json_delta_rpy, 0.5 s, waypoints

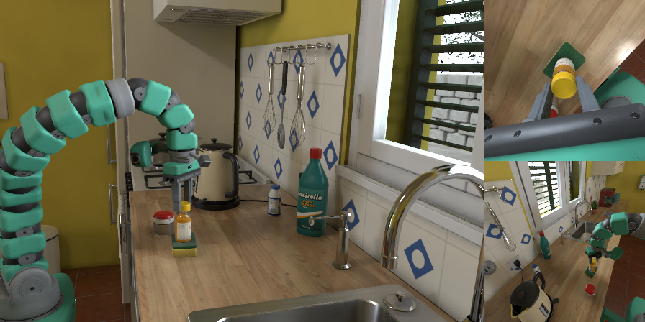R 447 -93 131, 1 -1 -100, -68 -73 0, 38. Camera 291 -1172 496, 28 94 -22, 96 -28 3

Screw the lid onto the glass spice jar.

{"arm": {"position": {"x": 1.1, "y": 0.1, "z": -19.6}, "rotation": {"roll": 0.8, "pitch": -0.5, "yaw": -55.1}, "grip": 0.00}}
